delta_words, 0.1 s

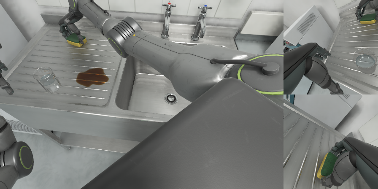R -383 520 740, -2 100 4, -91 -3 41, 82, tips 18 4 148, 25 104 149, 5 104 149, -15 104 145, -32 104 131. L -500 421 359, 0 100 0, 61 0 -79, 114, tips 18 13 147, 25 -124 148, 5 -124 149, -15 -125 145, -33 -123 122. Camera 831, 0 82 57, 100 0 0

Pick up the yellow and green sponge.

R right 5 up 19 near 11 ccw 1 close 16t500515501i500494500m500497500r500496500l499498499 L right 0 tipaway 0
